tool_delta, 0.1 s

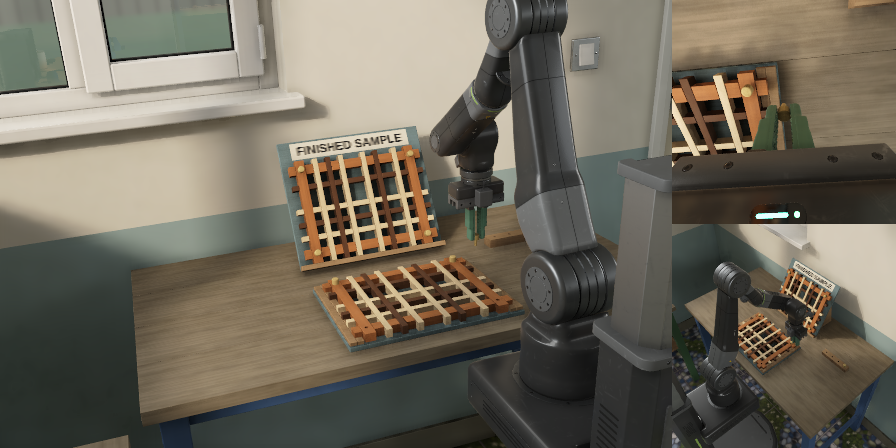R 275 588 1400, 1 100 1, 96 -1 29, 13. Base. Camera 1481, -2 36 93, 100 6 0

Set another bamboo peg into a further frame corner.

R467442500501500500487 B500500500
